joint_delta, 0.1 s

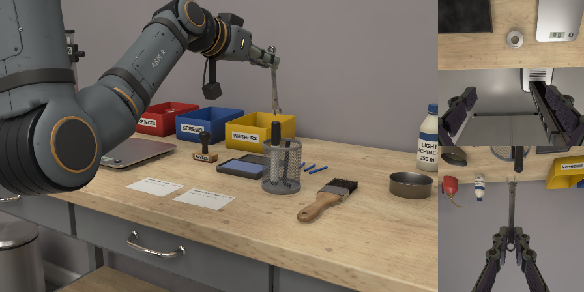R joints -15 15 134 -10 -51 -155, 534 -277 267, 93 -16 -32, 17 99 0, 11. L joints -14 127 122 115 -59 30, 402 338 285, 0 0 -100, 0 -100 0, 106. Torso joints 880. Camera -275 -721 354, 79 55 -27, 56 -83 -1

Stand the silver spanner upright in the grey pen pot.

R464480446466590518489
